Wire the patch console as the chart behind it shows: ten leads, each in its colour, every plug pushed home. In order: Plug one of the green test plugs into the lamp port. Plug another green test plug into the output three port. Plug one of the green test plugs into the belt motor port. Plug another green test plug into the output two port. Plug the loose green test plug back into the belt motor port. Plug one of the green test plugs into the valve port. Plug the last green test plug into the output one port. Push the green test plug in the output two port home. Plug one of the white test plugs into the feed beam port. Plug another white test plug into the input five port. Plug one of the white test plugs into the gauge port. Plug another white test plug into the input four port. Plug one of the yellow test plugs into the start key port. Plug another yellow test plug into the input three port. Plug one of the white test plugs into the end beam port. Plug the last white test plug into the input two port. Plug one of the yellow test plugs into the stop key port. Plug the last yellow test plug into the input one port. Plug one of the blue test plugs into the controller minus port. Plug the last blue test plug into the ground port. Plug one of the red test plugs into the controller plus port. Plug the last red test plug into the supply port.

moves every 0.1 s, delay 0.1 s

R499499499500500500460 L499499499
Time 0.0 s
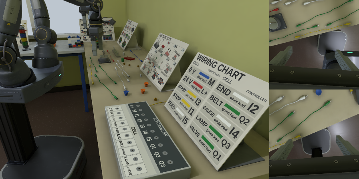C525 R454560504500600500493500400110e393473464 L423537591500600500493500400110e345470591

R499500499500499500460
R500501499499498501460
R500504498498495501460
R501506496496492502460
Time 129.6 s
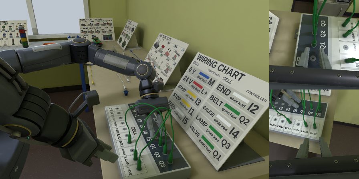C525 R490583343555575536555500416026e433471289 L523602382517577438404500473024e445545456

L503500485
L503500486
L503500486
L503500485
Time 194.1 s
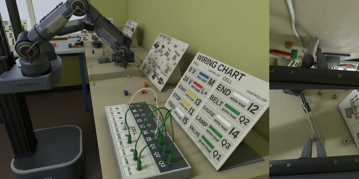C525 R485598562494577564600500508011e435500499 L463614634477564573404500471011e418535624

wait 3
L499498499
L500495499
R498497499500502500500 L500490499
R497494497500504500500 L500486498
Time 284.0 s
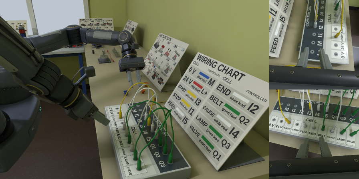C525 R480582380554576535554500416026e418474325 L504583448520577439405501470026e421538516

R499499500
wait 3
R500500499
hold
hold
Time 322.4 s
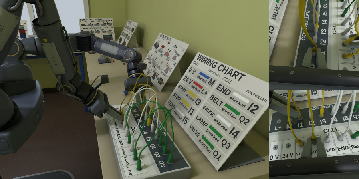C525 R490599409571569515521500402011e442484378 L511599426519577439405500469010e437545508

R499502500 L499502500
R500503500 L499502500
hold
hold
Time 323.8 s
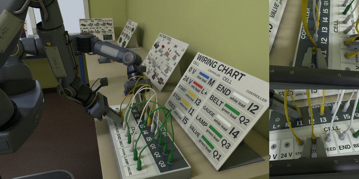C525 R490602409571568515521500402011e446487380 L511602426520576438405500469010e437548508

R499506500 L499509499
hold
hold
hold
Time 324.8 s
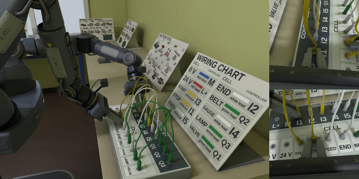C525 R490603409571569515521500402011e445487379 L511602426520576438405500470010e437547508

L498498500
hold
hold
hold
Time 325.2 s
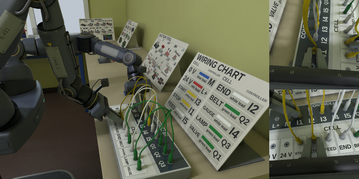C525 R490603409570569515521500402011e445486379 L511602426520577439405500469010e437547508

R498499500 L498499500
R498500500 L498500500
R499500499 L499501500
hold
R499501499
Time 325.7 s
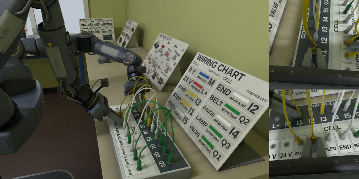C525 R490603409571569516521500402011e445487379 L511602426520576438405500469010e437547508

hold
hold
R499501499500500501514 L499501500500500501514
R499501499500500501511 L499501500500500501512
hold
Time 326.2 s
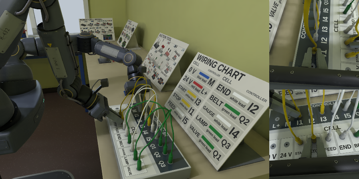C525 R490603409571569516521501402011e445487379 L511602426519576438405499469010e437547508

L498501500501500500500
L499500500
hold
hold
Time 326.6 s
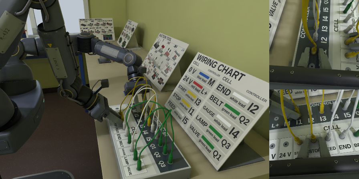C525 R490603409570569516521501402022e446487379 L511603426519577439405499469022e437547508

R499499501
hold
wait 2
R497499499 L498499502
R494498498 L498499505
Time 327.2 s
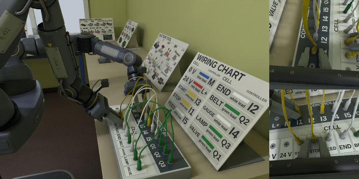C525 R490603409570569516521501402022e445487379 L511603426519577439405499469022e437547508

R490497498 L496499511
R487497498 L494498515
R483495498 L493497520e492503516
R481493497 L493496522
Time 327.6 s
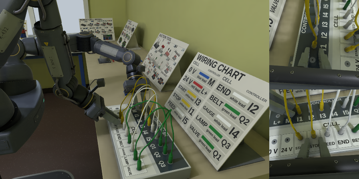C525 R485602408570569516521501402022e444485379 L509602432519577439405499469022e435547513

R481490497 L492495524
R483487497500500500504 L492492525500500500504
R486483497 L491486525
R488480497 L491479525
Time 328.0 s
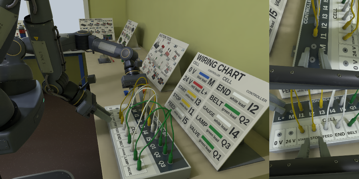C525 R478596407570569516521501402022e438480377 L506599442519577439405499469022e430545521

R489478497 L491473524
R490476497 L491469525
R490478497 L491472523
R490481498 L491477520e488493512
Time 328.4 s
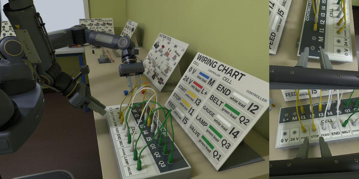C525 R474587406570569516521501402026e426473371 L503587452519577439405500469026e424538528

R491486498 L494484514
R494491498 L497489508
L499494503
R499499500 L500498501
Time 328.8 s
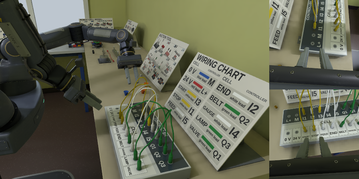C525 R472583405570570516521501402026e419471367 L501583456519577439405499469026e421537530

hold
R499499500
hold
B500503500
B501509500
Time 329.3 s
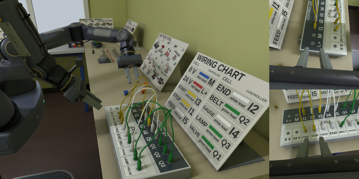C525 R472583405570570516521501402026e419470367 L501583456519577439405499469026e421537530

B502516500
B503523500
B503530500
B504536500
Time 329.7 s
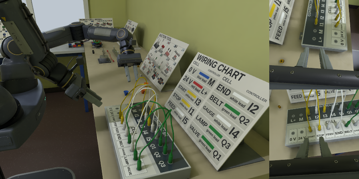C525 R470583414570570516521501402026e418470376 L500583465519577439405499469026e420537539

B504542500
B505547500
B505553500
B506557500
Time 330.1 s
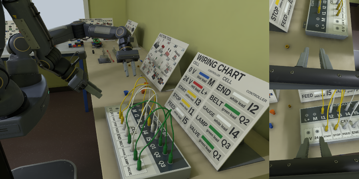C525 R468583430570570516521501402026e416470390 L497583481519577439405499469026e418537552

B507562500
B507566500
B507569500
B508572500
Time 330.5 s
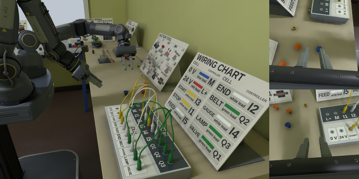C525 R464583456570570516521501402026e412470415 L493583507519577439405499469026e414537577

B508573500
B508575500
B508575500
B508577500
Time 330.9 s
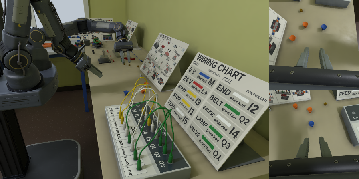C525 R458583491570570516521501402026e406470453 L488583542519577439405499469026e408537615

B508576500
B508575500
B508572500
B507570500
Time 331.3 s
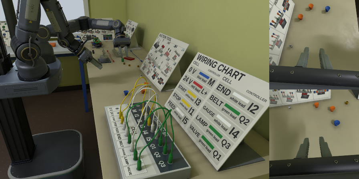C525 R453583522570570516521501402026e401470484 L483583573519577439405499469026e403537646

B507568500
B507565500
B507560500
B506555500
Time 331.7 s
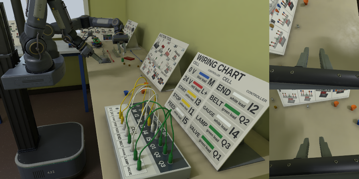C525 R449583549570570516521501402026e397470511 L479583600519577439405499469026e399537673

B505551500
B504546500
B504540500
B504535500
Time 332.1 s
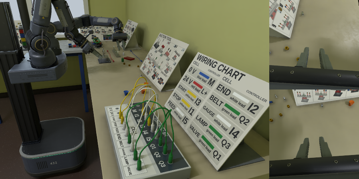C525 R446583566570570516521501402026e394470526 L476583617519577439405499469026e396537688

B503527500
B502520500
B502513500
B501506500
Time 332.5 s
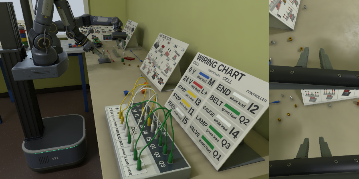C525 R445583577570570516521501402026e392470539 L474583628519577439405499469026e394537701

B504506500
B513514500
B524525500
B533535500
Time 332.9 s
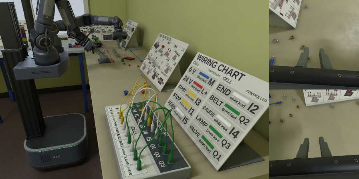C525 R448583583570569516521501402026e396471546 L478582634519577439405500469026e398537708

B538540500
B539540500
B534535500
B525527500
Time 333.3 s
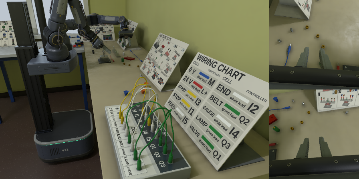C525 R458583602570570516521501402026e404471561 L488583653519577439405499469026e406537723

R497499497500500499500 B514515500
hold
hold
hold
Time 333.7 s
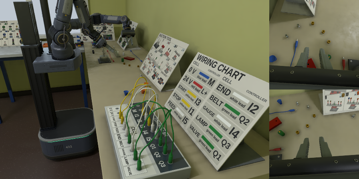C525 R461583608571569515521500402026e409470570 L491583659519577439405499469026e411536732

hold
hold
hold
hold
L499500503502500500500
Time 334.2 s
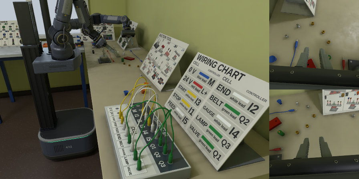C525 R461583608571569515521500402026e409471570 L491583659519577439405499469026e411537732

L499500508504500501500
L499502514508500502500
L499504520511500503500
L499505527515501504500
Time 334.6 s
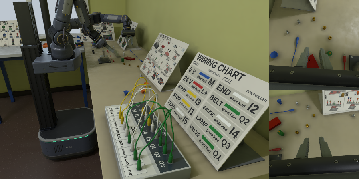C525 R461583608571569515521500402026e409471570 L491584663518582445405500469026e411534732

L499504532517501505500
L500503533517500505500
L500503533517500505500
L499503534518501505500e506491488
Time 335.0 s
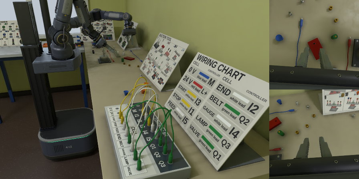C525 R461583607571569515521500402026e409471570 L491586676511593465405500470026e412527728

L498502533518501505500
L498503532518500505500
L499503532518500505500
L499504532518501505500
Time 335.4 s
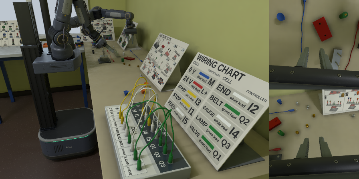C525 R461583608571569515521500402026e409471570 L490587692502600493404500471026e415523722

L499504532518501505500
L499505533518501505500
L500507533518500504500
L500508534518500504500e510507490
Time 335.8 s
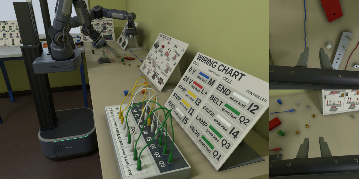C525 R461583607571569515521500402026e409471570 L491590705495598518404501472026e419521716

L500508533518501505500
L500508533517501505500
L500509533518501505500
L499509532518500504500
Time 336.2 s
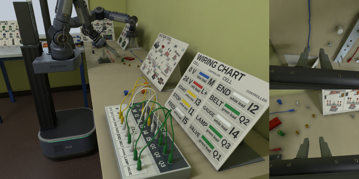C525 R461583607571569515521500402026e409471570 L491594720489590542404500473026e422525712

L498510531518500504500
L498509531518501505500
L498508530517501505500
L498507528516500504500
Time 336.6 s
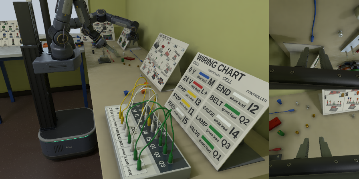C525 R461583607571569515521500402026e409471570 L490598732483576563404500474026e426530707

L498505525514500503500
L499502517510501503500
L499500512506501502500
hold
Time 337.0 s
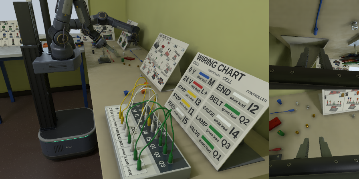C525 R461583607571569515521500402026e409471570 L490599740480565573403500474026e428534705

L498499502501500500500
hold
hold
L499502500500500500503e500506502
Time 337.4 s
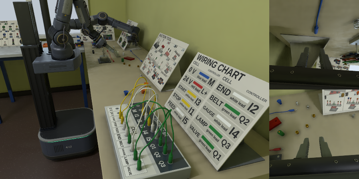C525 R461583607571569515521500402026e409471570 L490599741480564574403500474026e428535705

L499505500
L498510501
L498513501500499499500
L497517501500499499495
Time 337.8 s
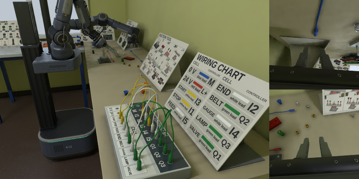C525 R461583607571569515521500402026e410470570 L490603741480564574403500474029e428538705

L497520501
L497519501
L498517501500500500505
L499512501
